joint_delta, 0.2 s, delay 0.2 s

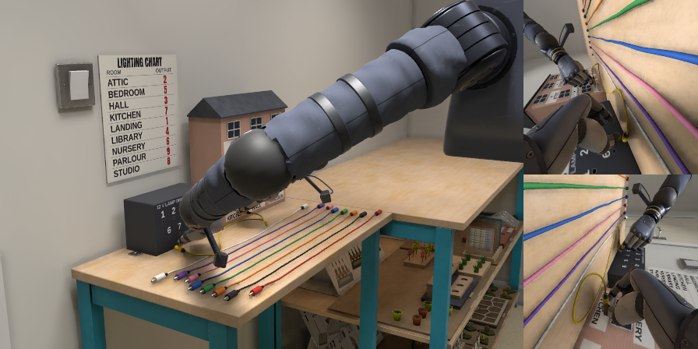R joints 76 25 -115 80 -21 -12 44, 650 -21 821, 79 4 -61, -5 100 1, 0, tips 16 36 124, 16 57 126, 7 45 63, -10 43 57, -22 42 52. L joints 50 48 -79 80 -37 12 30, 638 193 805, 83 -9 -55, 10 99 0, 8, tips 15 -30 124, 16 -63 126, 6 -44 74, -10 -40 66, -21 -39 60. Torso joints 704. Base. Camera -181 1057 1199, 57 -79 -21, -81 -58 -1

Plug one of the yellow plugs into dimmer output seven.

R498499504493498505499500t501510497i502489496m500500500r500500499l500500500 L500500500500500500500499t500500500i500500500m500500500r500500500l500500500 B500500500
